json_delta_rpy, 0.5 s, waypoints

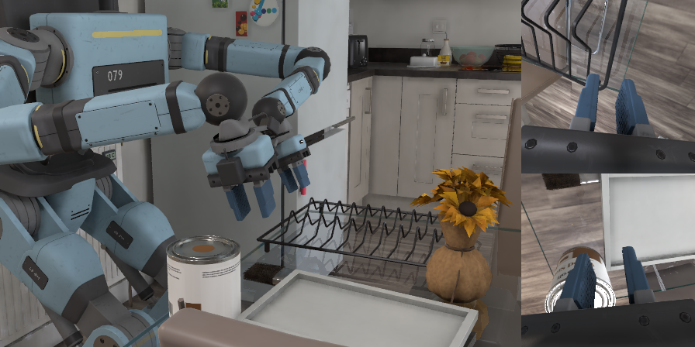R 695 -468 922, 21 20 -96, 97 6 22, 32. L 568 16 832, 42 0 -91, -91 0 -42, 22. Camera 1114 -1322 1201, -42 88 -23, 90 43 0

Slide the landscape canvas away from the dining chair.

{"right": {"position": {"x": 28.6, "y": 39.7, "z": -95.0}, "rotation": {"roll": -9.6, "pitch": 14.0, "yaw": -10.2}}, "left": {"position": {"x": 0.0, "y": -0.1, "z": 0.0}}}
